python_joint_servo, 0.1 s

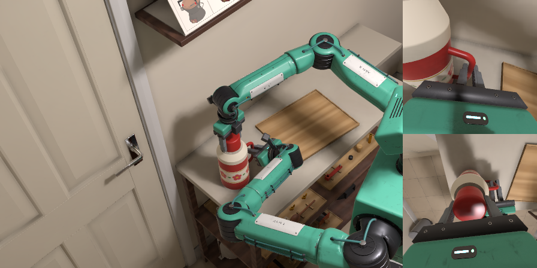R joints 102 19 -100 82 -78 85 -107, 648 -50 227, 0 0 -100, -20 -98 0, 67. L joints 76 3 -104 96 10 -78 99, 622 -144 90, 86 -19 -47, -21 -98 0, 12. Torso joints 605. Base. Camera -11 914 1619, 42 -51 -75, -85 -52 -12
right.servo_j([1.780, 0.336, -1.749, 1.425, -1.361, 1.490, -1.875])
right.gripper.move(0.067)
left.servo_j([1.318, 0.060, -1.821, 1.667, 0.174, -1.365, 1.724])
left.gripper.move(0.012)
torso.move(0.605)
base.move(0.000, 0.000, 0.000)

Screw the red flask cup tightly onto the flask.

right.servo_j([1.798, 0.335, -1.787, 1.429, -1.339, 1.460, -1.383])
right.gripper.move(0.063)
left.servo_j([1.321, 0.058, -1.822, 1.668, 0.172, -1.371, 1.720])
left.gripper.move(0.007)
